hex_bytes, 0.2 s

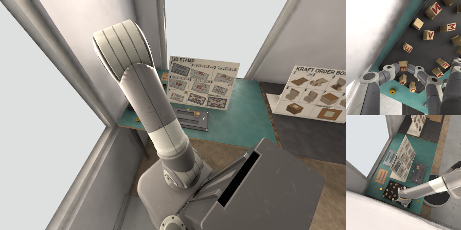R -239 615 593, 0 100 0, 93 0 36, 15, tips 0 -21 175, 30 119 162, 0 18 178, -30 119 162. Base. Head -42 54. Camera 679, 0 81 59, 100 0 0

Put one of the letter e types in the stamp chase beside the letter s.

7B08667007F48018D2FF780080F8038007BA8368007F38088007BE832800800800800800
